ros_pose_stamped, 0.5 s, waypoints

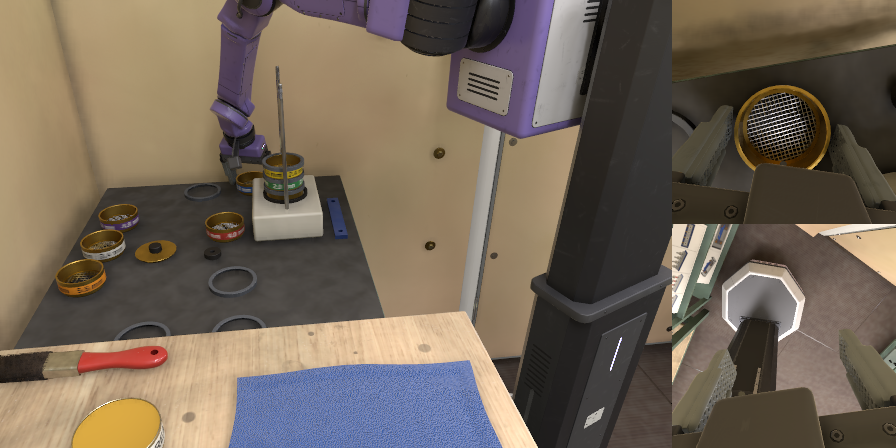R 290 -80 1126, 0 0 -100, 34 -94 0, 94. L 586 346 810, 26 -23 -94, -66 -75 0, 88. Base. Camera -528 729 1339, 76 -42 -49, -48 -88 -1
right_pose: {position: {x: 0.2902, y: -0.0801, z: 1.1263}, orientation: {x: -0.985, y: -0.172, z: 0.000, w: 0.001}}
right_gripper: {position: 0.0940}
left_pose: {position: {x: 0.5859, y: 0.3463, z: 0.8097}, orientation: {x: 0.920, y: -0.350, z: 0.163, w: 0.061}}
left_gripper: {position: 0.0880}
base: {forward: 0.0000, left: 0.0000, turn_left: 0.000}

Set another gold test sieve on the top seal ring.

right_pose: {position: {x: 0.2903, y: -0.0800, z: 1.1263}, orientation: {x: -0.985, y: -0.172, z: 0.001, w: 0.001}}
left_pose: {position: {x: 0.5861, y: 0.3464, z: 0.8096}, orientation: {x: 0.921, y: -0.350, z: 0.163, w: 0.061}}
left_gripper: {position: 0.0660}
base: {forward: 0.0000, left: -0.0001, turn_left: -0.001}
